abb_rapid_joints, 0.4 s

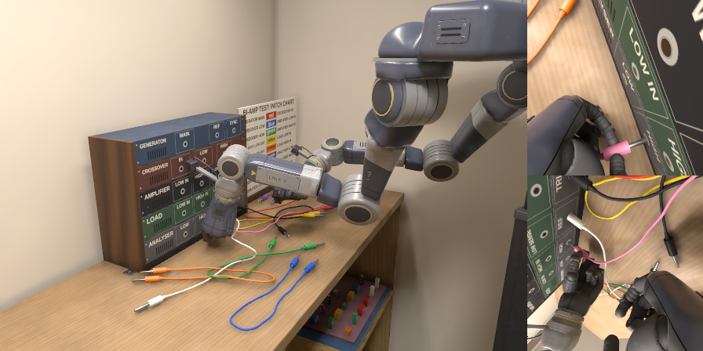R joints -2 45 -49 56 98 -62 93, 475 214 972, -26 93 27, 6 29 -95, 12, tips 17 28 107, 17 66 108, 6 44 75, -10 40 66, -21 39 60. L joints -16 36 60 84 -19 -85 88, 546 359 853, 65 -40 -64, 31 -64 71, 2, tips 18 -34 107, 19 -57 109, 6 -46 62, -11 -43 55, -22 -42 51. Torso joints 614. Base. Camera -394 833 1311, 80 -53 -28, -56 -83 -1
T_ROB_R: MoveAbsJ [-2.1,44.6,-48.6,55.9,98.3,-61.8,92.7], vmax, fine, tool0;
T_ROB_R: g_MoveTo 11.7;
T_ROB_R: Set_thumb [17.2,27.9,106.7];
T_ROB_R: Set_index [17.4,65.6,107.9];
T_ROB_R: Set_middle [6.3,43.6,74.7];
T_ROB_R: Set_ring [-9.8,39.8,66.2];
T_ROB_R: Set_little [-21.3,38.9,60.0];
T_ROB_L: MoveAbsJ [-16.2,35.6,59.6,83.9,-19.5,-85.3,87.6], vmax, fine, tool0;
T_ROB_L: g_MoveTo 2.3;
T_ROB_L: Set_thumb [17.8,-34.0,106.5];
T_ROB_L: Set_index [19.4,-57.0,108.5];
T_ROB_L: Set_middle [6.5,-45.6,62.1];
T_ROB_L: Set_ring [-10.6,-43.4,55.3];
T_ROB_L: Set_little [-22.2,-42.5,50.5];
Set_torso [613.7];
Set_base [0.0,0.0,0.0];

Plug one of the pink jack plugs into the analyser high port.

T_ROB_R: MoveAbsJ [-2.1,44.7,-48.6,55.7,98.4,-61.8,92.6], vmax, fine, tool0;
T_ROB_R: Set_index [17.3,65.5,107.8];
T_ROB_R: Set_ring [-9.8,39.9,66.2];
T_ROB_R: Set_little [-21.0,38.9,60.2];
T_ROB_L: MoveAbsJ [-19.4,33.8,60.7,85.3,-19.3,-80.1,92.9], vmax, fine, tool0;
T_ROB_L: g_MoveTo 0.4;
T_ROB_L: Set_thumb [18.7,-47.1,100.4];
T_ROB_L: Set_index [21.1,-44.0,100.5];
T_ROB_L: Set_middle [6.5,-45.6,62.0];
T_ROB_L: Set_ring [-10.8,-43.7,54.9];
T_ROB_L: Set_little [-21.8,-42.5,50.7];
Set_base [-0.1,0.2,0.0];
